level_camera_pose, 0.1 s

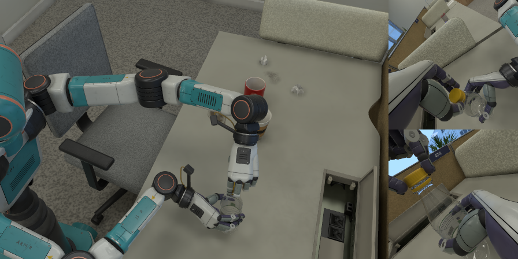R 135 1006 572, 89 34 29, 30 0 -95, 50, tips 15 11 123, 21 74 123, 4 77 122, -12 77 120, -28 76 107. L 118 887 575, 0 100 0, 14 0 99, 27, tips 15 -25 123, 24 -66 123, 6 -68 124, -9 -32 78, -18 -32 70. Camera 1106, 1 75 66, 100 -1 0
R534751393589534529530500405050t500500500i500500500m500500500r500500500l500500500 L529722394500600500514500599027t500500500i500500500m500500500r500500500l500500500

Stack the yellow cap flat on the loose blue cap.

R534752393589534529530500405034t499522495i499482497m500499500r500496499l501496500 L530722394500600500498500600010t502483494i498509498m500508497r500501496l501501496
